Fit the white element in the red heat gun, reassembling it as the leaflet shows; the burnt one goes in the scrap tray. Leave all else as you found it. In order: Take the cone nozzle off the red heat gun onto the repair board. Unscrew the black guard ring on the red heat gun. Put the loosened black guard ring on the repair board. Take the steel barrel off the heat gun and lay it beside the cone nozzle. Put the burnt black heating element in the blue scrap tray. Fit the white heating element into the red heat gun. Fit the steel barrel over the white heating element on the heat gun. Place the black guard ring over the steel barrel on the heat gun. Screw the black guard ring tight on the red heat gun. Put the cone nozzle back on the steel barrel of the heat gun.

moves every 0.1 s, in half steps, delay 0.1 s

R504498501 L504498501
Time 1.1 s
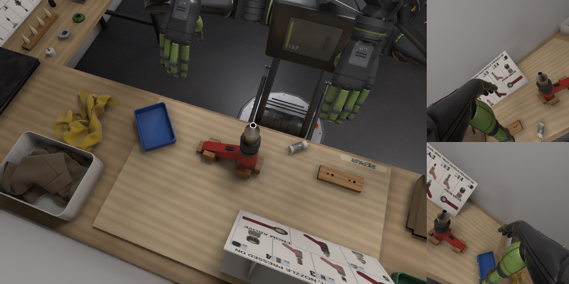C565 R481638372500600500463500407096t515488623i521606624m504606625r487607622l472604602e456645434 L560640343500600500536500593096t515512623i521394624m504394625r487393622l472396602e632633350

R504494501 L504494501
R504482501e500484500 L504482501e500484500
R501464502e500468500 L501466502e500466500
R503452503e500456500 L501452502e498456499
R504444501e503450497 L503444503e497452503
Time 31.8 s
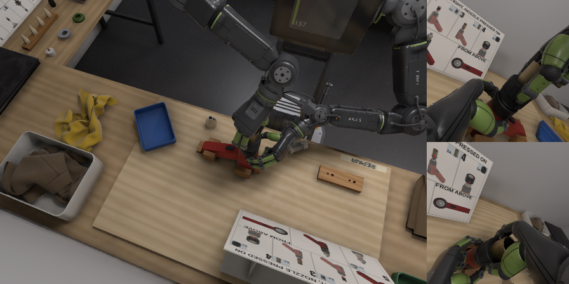C565 R518688339500600499440499420049t515513624i524576625m506576625r490543556l478541551e474615407 L520707339406534510510499600053t515485624i524419625m507416625r490457556l478458551e643702361

R497498503501422498500
R499498504500446500500t499518498i499490499m500491498
R499498504500474500500t500499500i500499500m500499500
Rt500498500i500502500m500502500
Rt500496500i500504500m500504500
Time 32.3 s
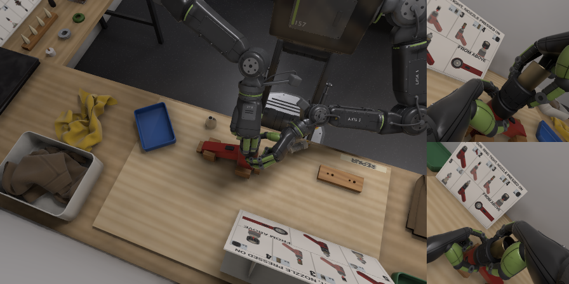C565 R518688339500600499486499401051t516511625i525578626m507577626r490543556l478541551e466619414 L520708339406534509510499600053t516485624i524419625m507416625r490457556l478458551e642702361

Rt499492500i499509500m500510500r500499502l500499501 L502498501
Rt499493499i499510499m500510499r500496504l501498505
Rt499497499r500499505l501499504
Rt500501500i500502500m500502500r500499503l501498504
R503498503500514500500i500499500r500501505l500499504
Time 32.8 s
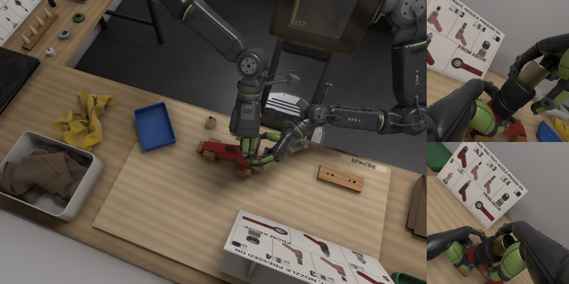C565 R518688340500600500486500401070t515504624i524589625m507589625r490541560l478540555e466619414 L520708339406534509510499600053t516485624i524418625m507416625r490457556l478458551e642702361

R503498505500538500500m500499500
R503498503500564500500t500501500l500501503
R503498503500586500500r500500502l501500502e563478446
R505498504500600500500
R505496504499604502500r500499501
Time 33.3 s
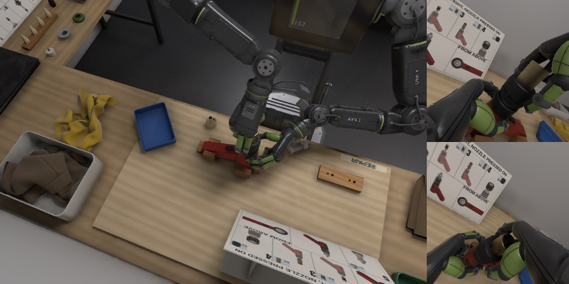C565 R518688340501600500437500422067t515506624i524588625m507588625r490541565l479539559e478615404 L520708339406534509510499600053t516485624i524418625m506416625r490457556l478458551e643702361

R505498506501604502500r500499501
R505498504502604501500
R506498502500604500500e569518452
R506498502500602500500
R506498502500602500500
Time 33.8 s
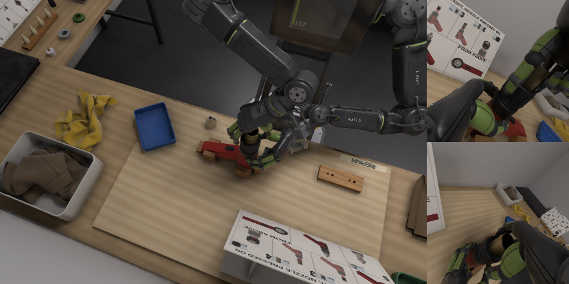C565 R519688340500600499400500508067t515506624i524588625m507588625r490540566l479539560e496619391 L520708339406534509510499600053t516485624i524418625m506416625r490457556l478458551e642702361

R504498501500602500500
R502498501500602500500e540532472
R502498501500602500500
R502498499500602500500e528524483
R501498498500602500500e519516491
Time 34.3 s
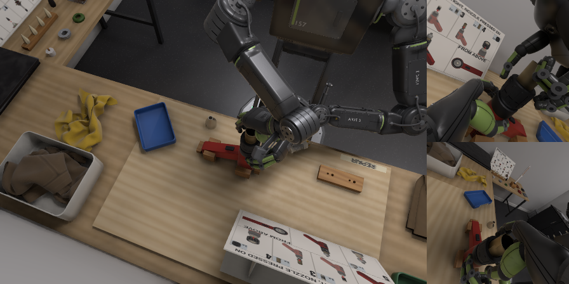C565 R520688340500600500450500587067t515506624i524588625m507588625r490540566l479539560e505627384 L520708339406534509510499600053t516485624i524418625m506416625r490457556l478458551e642702361

R501496498498602499500
R498498499498602499500
R496500501500602500500
R496500501501602498500
R498498501499594498500t500505500i500494500m500495500
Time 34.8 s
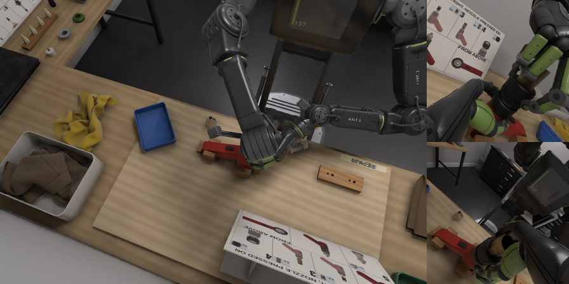C565 R520688339499600501543500591067t515506624i524588625m507588625r490540566l479539560e497630386 L520708339406534509510499600053t516485624i524418625m506416625r490457556l478458551e643702361

R497496503498578499500
R499496504500552500500t500505500i500494500m500495500
R499496502500522500500t500505500i500495500m500495500
Ri500495500m500495500
R501498502498500499500t500499500i500495500m500495500
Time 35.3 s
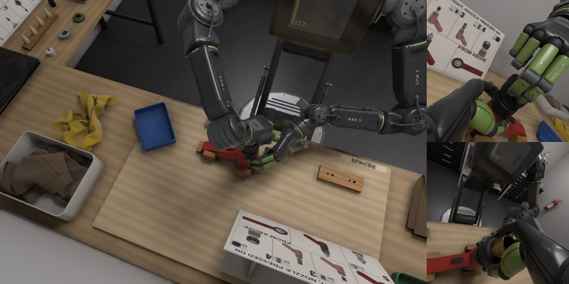C565 R519688339500600501581500559055t515511624i524581625m507582625r490540566l479539560e487628392 L520708339406534509510499600053t516485624i524418625m506416625r490457556l478458551e643702361

Ri499500500m500495500
Ri500501500m500495500
Rt500507500i500497500m500498500
Rt501520498i499490499m500492498r500500498l500501498
Rt502532494i499484498m499486496r500500497l501500497
R501498502500486500500t503535492i498483497m499484495
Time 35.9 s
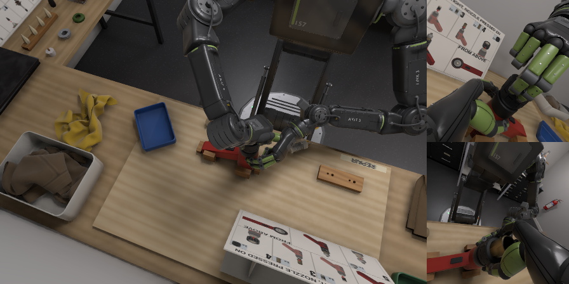C565 R519688339500600500581500559049t515513624i524578625m506576625r490540564l479539558e487628392 L520708339406534509510499600053t516485624i524418625m506416625r490457556l478458551e643702361

R503498503500462500500t503535491i498481496m499482494r500500497l501500497
R503500505500434500500t503535491r500500497
R505500506500412500500l500500497
R505500506500400500500m500483495r500500497l500500498
R504500507500396500500e563494479
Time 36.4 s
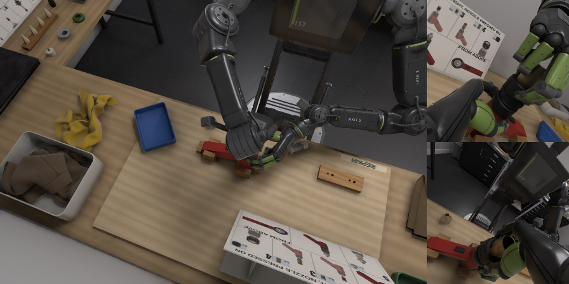C565 R520688339500600500539500592048t516514625i523577625m505575625r490540561l479539554e496630386 L520708339406534509510499600053t516485624i524418625m506416625r490457556l478458551e643702361

R504500507500396500500t501535490i499481496r500501497l500501498
R502500507501396502500
R500500506501396502500e505484504
R498498506500394500500t499535491r499501499l500501499
R498498506500394500500
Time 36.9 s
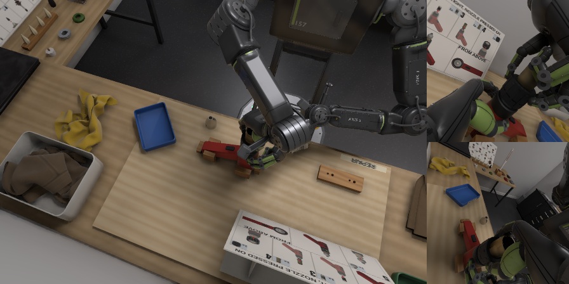C565 R520688340500600500447500585047t517514624i524577625m506575625r491541557l479540552e505626385 L520708339406534509510499600053t516485624i524418625m506416625r490457556l478458551e643702361

R498498506500394500500
R500498506500394500500r500501499l500501499
R499500504500396500500
R499500504500396500500
R497500503501396498500
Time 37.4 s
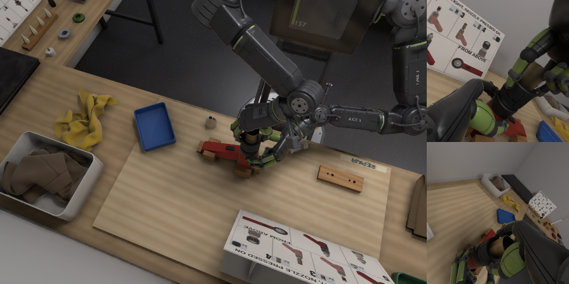C565 R519688340499600499400499495047t515514624i525577625m506575625r490542556l478542551e494615393 L520708339406534509510499600053t516485624i524418625m506416625r490457556l478458551e643702361

R497500503501396498500
R499500504500394500500
R499500504500396500500
R499500504501394498500
R499500504501404498500
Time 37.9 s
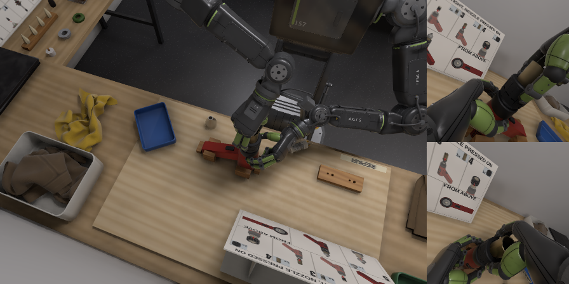C565 R518688339500600500439500421047t515514624i525577625m506575625r490542556l478542551e479614404 L520708339406534509510499600053t516485624i524418625m506416625r490457556l478458551e643702361

R499502504500422500500
R499500504500446500500t500518497i498490499m500491498
R498500506501474498500t499500500i499500500m500499500
Rt500498500i500502500m500502500
Rt499496500i501504500m500504500
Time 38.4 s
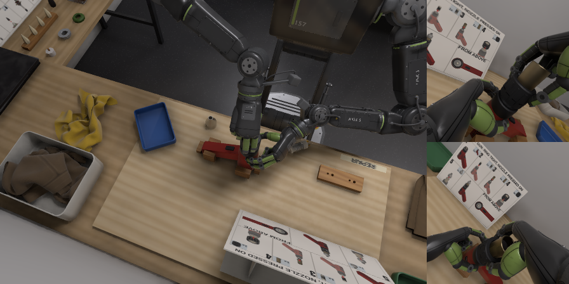C565 R518687339500600500486500401051t515512624i524580625m506577625r490542556l478542551e466619414 L520708339406534509510499600053t516485624i524418625m506416625r490457556l478458551e643702361

Rt499490500i500509500m500510500r500499502l500499501
Rt500492500i499511500m500511500r500497503l501497503
Rt500496500i499507500m500508500r500499506l501498505
Ri499500500m500502500r500499504
R504498501500514500500t500501500r500500503l500500502e511490491
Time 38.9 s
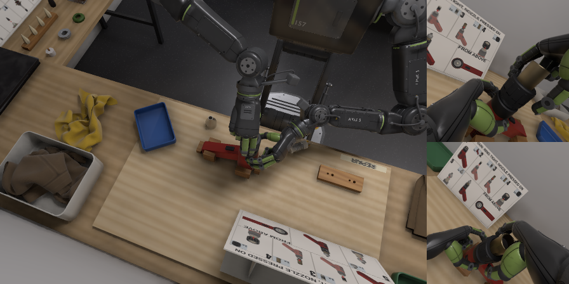C565 R518688340500600500486500401070t515505624i524590626m506589625r490540561l479539555e466619415 L520708339406534509510499600053t516485624i524418625m506416625r490457556l478458551e643702361

R503498503500538500500t500501500r500500502l500500503
R503498503500566500500i500499500r500500502
R503498503500588500500r500500502l500500503
R503498503499598502500r500500502e575482439
R505498506499602502500r500500502
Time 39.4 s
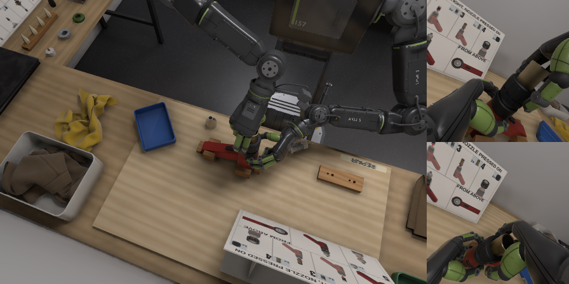C565 R518688340501600500437501422067t515506624i524588626m506588625r490540564l478539559e474616407 L520708339406534509510499600053t516485624i524418625m506416625r490457556l478458551e643702361

R505498506499604502500
R503498503502604501500
R503498503502604501500
R503496503500604500500
R504498501500602500500
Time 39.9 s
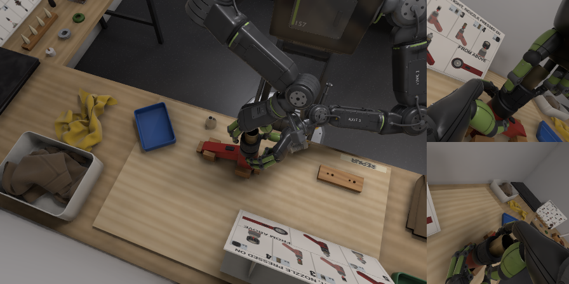C565 R519688340500600500400500508067t515506624i524588626m506588625r490540566l478539559e493617393 L520708339406534509510499600053t516485624i524418625m506416625r490457556l478458551e642702361

R504500499500602500500e548534467
R504500501500602500500
R504498501500602500500e529532480
R500498500500602500500e528522483
R501496498500602500500e520516489
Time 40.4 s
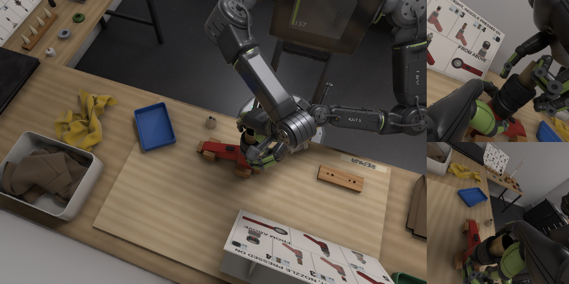C565 R520688340500600500459500591067t515506624i524588626m506588625r490540566l478539559e505627384 L520708339406534509510499600053t516485624i524418625m506416625r490457556l478458551e643702361

R501496498500602500500
R498498499500602500500
R498500501498602499500
R498500501498604499500
R498498501500594500500t500505500i500496500m500495500
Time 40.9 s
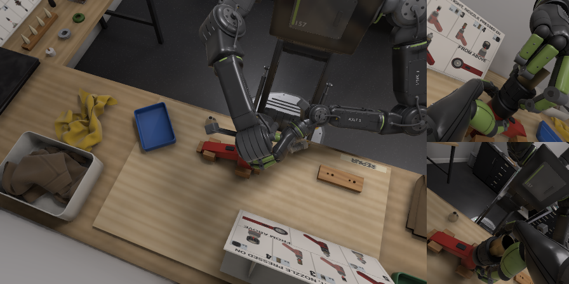C565 R520688339499600500543500590067t515506624i524588626m506588625r490540566l478539559e500630385 L520708339406534509510499600053t516485624i524418625m506416625r490457556l478458551e643702361

R498496501501576498500
R499496502499552498500i500496500m500495500
R501498502498524499500t500504500i500496500m500495500
Rt500504500i500496500m500495500
Rt500499500i500495500m501495500
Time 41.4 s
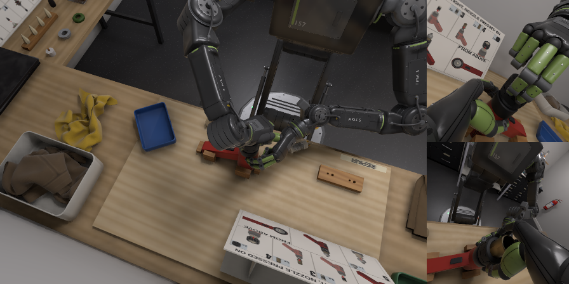C565 R520688338500600501581500558055t515511624i524581626m506580626r490540566l478539559e487628392 L520708339406534509510499600053t516485624i524418625m506416625r490457556l478458551e643702361

Ri500495500m501495500
Ri500495500m500495500
Rt500501500i500499500m500499500
Rt501515499i499495499m500495498r500500499l501500499
Rt502528496i499489498m500489496r500500497l501500497
Rt503536492i498483497m499484495
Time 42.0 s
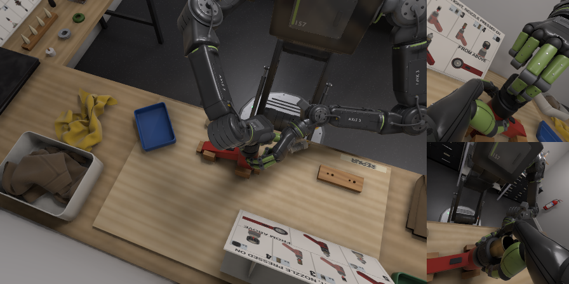C565 R520688338500600501581500559052t515510624i524578626m506576626r490540566l478539559e487628392 L520708339406534509510499600053t516485624i524418625m506416625r490457556l478458551e643702361

R501496502500496500500m499484495r500500497
R501496502500474500500t503536491i498480496m499481494r500500497l501501498
R503496503500448500500l501501498
R503496505500422500500r500500497l500500498
R502496507500406500500t502535491r500500497l500500498e573508468
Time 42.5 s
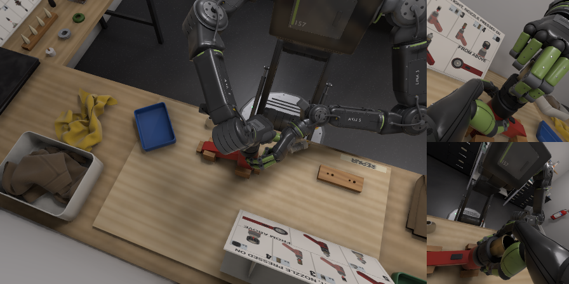C565 R520688338500600501562500578049t516513624i523578625m506575625r490540561l479540555e495631387 L520708339406534509510499600053t516485624i524418625m506416625r490457556l478458551e643702361

R502496507500398500500
R500496506499396502500t501535491r500501498l500501498e555486485
R500496508499396502500
R500496508500396500500e510480503
R500496506500396500500m500483495r499501499l500501499
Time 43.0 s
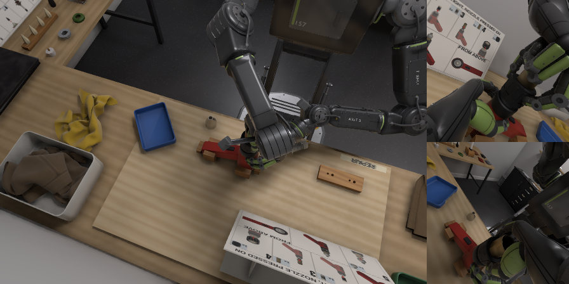C565 R520688340500600500474500596048t516513624i523577625m506575625r490541557l479541552e505626384 L520708339406534509510499600053t516485624i524418625m506416625r490457556l478458551e643702361

R500498506500396500500
R498498506500396500500e485456521
R497498503500396500500t500535491r500501499
R497498503500396500500
R499496504500394500500
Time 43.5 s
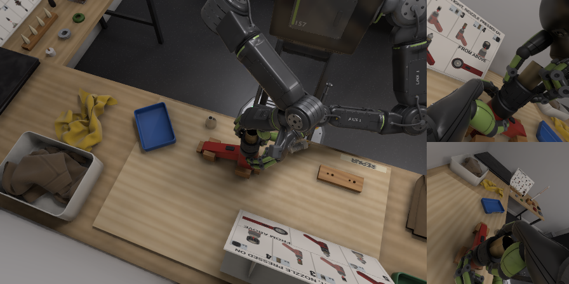C565 R519688340500600500409500542048t516513624i524578625m506575625r490542557l478542551e501618389 L520708339406534509510499600053t516485624i524418625m506416625r490457556l478458551e643702361

R499496504498394499500 Lt500479497i498510500m500510498
R499496502498394499500
R499498502501396498500t499535491r500501500
R499498502501396498500
R501498502501396498500
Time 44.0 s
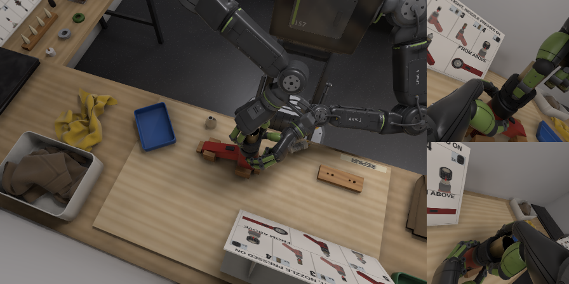C565 R518688340500600500414500449048t515513624i524578625m506575625r490542556l478542551e486612400 L520707339406534509510499600053t515485625i523418626m506416625r490457556l478458551e643702361

R501498502500398500500
R501500504499412498500
R501498504499432498500t501526495i499485497m500486496
R501498504501462498500t500509499i500495499m500495499
R501500504501486498500t500499500i500501500m500501500
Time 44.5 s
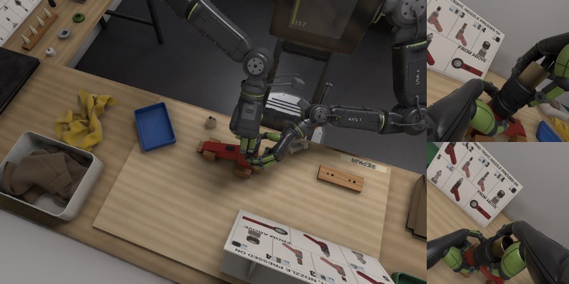C565 R518688339499600499483499401049t514513624i524578625m506576625r490543556l478542551e467617414 L520707339406534509510499600053t515485625i523418626m507416625r490457556l478458551e643702361

Rt499497500i500503500m500503500
Rt499495500i499505500m500505500
Rt500491500i499510500m500511500r500499502l500499501
Rt501494500i499510500m501511500r500498506l500498505
Rt501498500i500505500m501507500r500499504l500499504
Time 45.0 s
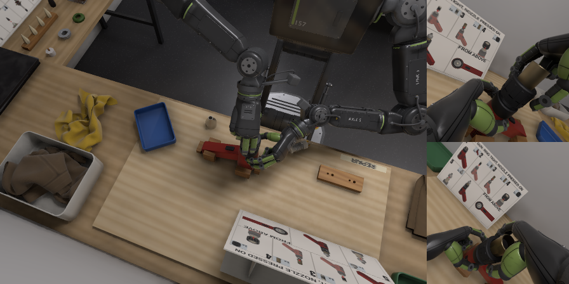C565 R518688340500600500486500401065t514506624i523587626m506585626r490542557l478541552e467618415 L520707339406534509510499600053t515484625i523418626m507416625r490457556l478458551e643702361

R502498501500504500500t501501500i501499500m500501500r500499503l500499503
R501496502500526500500i501497500m500498500r500500502l500500502
R503496505500552500500e534480471
R505498506500576500500t500501500r500500502l501500502
R503498503500594500500r500500502
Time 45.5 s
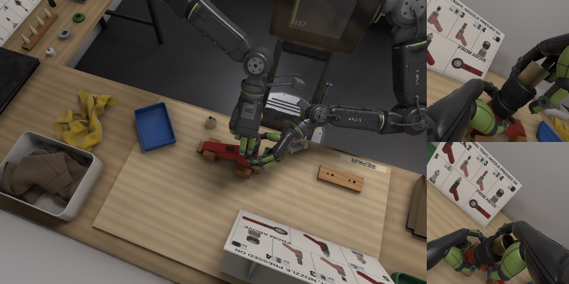C565 R518688340501600500460500408067t515506624i524588625m506588626r490541563l478540557e473614409 L520707339406534509510499600053t515484625i523418626m507416625r490457556l478458551e643702361

R504498501499602502500r500500502l501500502e579488439
R503498503501604502500r500500502
R505496504502604501500
R505496504500604500500r500499501l500499501
R503498503500602500500
